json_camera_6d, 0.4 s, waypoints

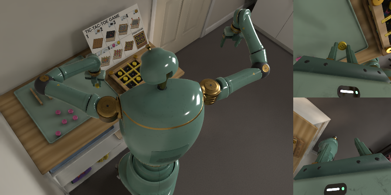R 479 -308 1507, -5 52 85, 100 -3 8, 75. L -295 -78 1546, -5 53 85, 99 10 0, 27. Base. Camera 1386, 5 -53 -85
{"right": {"position": [0.479, -0.308, 1.507], "rotation": [-0.063, -0.854, 0.516, 0.997, -0.025, 0.079], "gripper": 0.075}, "left": {"position": [-0.295, -0.078, 1.546], "rotation": [0.090, -0.842, 0.532, 0.995, 0.104, -0.004], "gripper": 0.027}, "base": [0.000, 0.000, 0.000]}

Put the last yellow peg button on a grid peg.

{"right": {"position": [0.479, -0.308, 1.508], "rotation": [-0.062, -0.854, 0.517, 0.997, -0.024, 0.080], "gripper": 0.075}, "left": {"position": [-0.156, -0.126, 1.587], "rotation": [0.058, -0.848, 0.527, 0.997, 0.072, 0.007], "gripper": 0.021}, "base": [0.000, 0.000, 0.000]}
